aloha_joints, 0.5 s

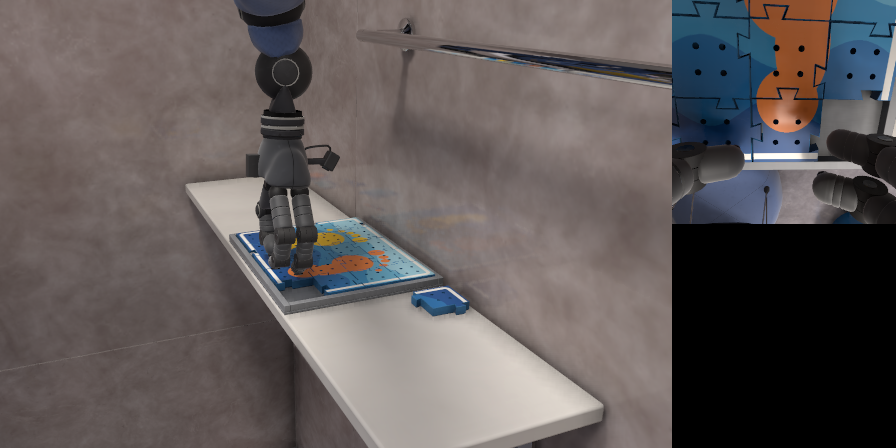R joints 116 36 -127 117 -67 12 -102, 658 -219 40, -7 -6 -100, -3 -100 7, 52, tips 0 -39 162, 15 40 168, -15 31 161. Torso joints 581. Base. Camera 393 -1073 403, 36 87 -33, 92 -38 0
[2.020, 0.621, -2.220, 2.043, -1.162, 0.207, -1.785, 0.34, 0.000, -0.039, 0.162, 0.015, 0.040, 0.168, -0.015, 0.031, 0.161, 0.581, 0.000, 0.000, 0.000]

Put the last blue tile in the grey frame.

[2.060, 0.699, -2.245, 2.027, -1.173, 0.047, -1.868, 0.35, 0.000, -0.039, 0.163, 0.015, 0.037, 0.164, -0.015, 0.036, 0.163, 0.579, 0.000, 0.000, 0.000]
